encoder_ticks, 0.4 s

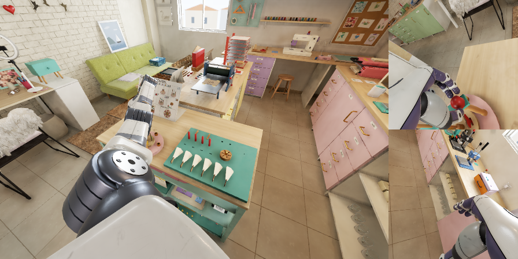R joints 102 40 -82 118 -112 102 -90, 514 -137 423, 0 0 -100, 96 -29 0, 96, tips 15 -12 123, 21 106 124, 4 106 125, -13 107 122, -28 104 102. L joints 42 58 20 31 -16 -100 94, 289 843 203, 0 0 -100, 90 -43 0, 26, tips 15 -26 124, 24 -67 126, 6 -68 125, -10 -40 66, -21 -39 60. Torso joints 822. Head 51 42. Camera 103 65 720, 47 58 -67, 77 -63 0
3206,2501,1115,3394,772,3206,1028,96,15,-12,123,21,106,124,4,106,125,-13,107,122,-28,104,102,2530,2706,2280,2399,1861,912,3115,26,15,-26,124,24,-67,126,6,-68,125,-10,-40,66,-21,-39,60,822,2626,2526

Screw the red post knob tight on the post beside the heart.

3206,2501,1115,3394,771,3206,1028,96,15,-12,123,21,106,124,4,106,125,-13,107,122,-28,104,102,2355,2681,2380,2588,1912,919,2976,4,17,-43,120,23,-57,123,6,-58,123,-10,-40,65,-21,-39,59,822,2625,2526
